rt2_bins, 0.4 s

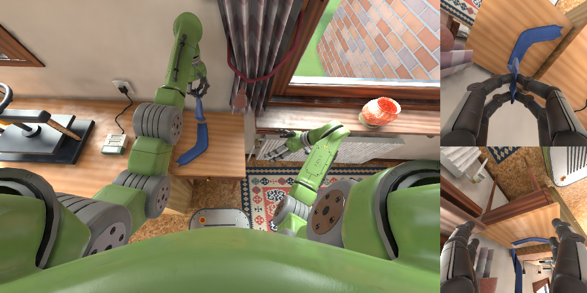R 438 -270 871, 26 48 -84, -87 50 1, 126, tips 18 -74 147, 18 74 147, -18 74 147, -18 -74 147. L 629 86 1025, 0 0 -100, -47 88 0, 0, tips 18 9 145, 18 -7 143, -18 -8 144, -18 8 144. Base. Camera 97 -2 1547, 45 -1 -89, -2 -100 0

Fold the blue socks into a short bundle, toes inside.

0 128 128 128 128 128 128 0 128 128 128 128 128 128 128 128 128 128 128 128 130 130 127 128 128 136 255 128 128 128 128 128 128 128 128 128 128 128 128 128 128 128
